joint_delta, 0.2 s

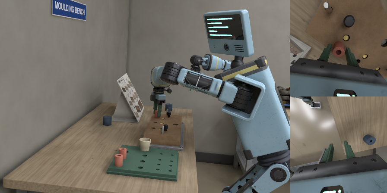R joints 151 73 -112 111 -77 97 116, 431 -402 171, -1 0 -100, 98 19 -1, 33. L joints 132 10 -112 79 -71 75 110, 542 25 71, 0 0 -100, -71 70 1, 45. Torso joints 406. Base. Camera -59 1699 519, 37 -91 -19, -92 -39 6

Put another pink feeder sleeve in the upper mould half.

L508501505500505508499497 B500500500
